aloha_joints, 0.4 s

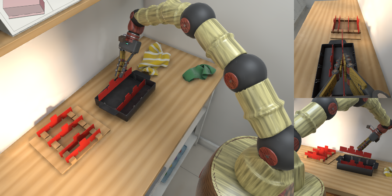R joints 22 57 8 55 34 80 52, 758 -125 149, -4 61 -79, 100 6 0, 2. Torso joints 313. Camera 145 491 927, 39 -54 -74, -80 -60 1
[0.381, 0.993, 0.138, 0.961, 0.601, 1.399, 0.909, 0.02, 0.313]

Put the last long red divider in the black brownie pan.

[0.414, 1.048, 0.120, 0.901, 0.585, 1.436, 0.896, 0.00, 0.313]
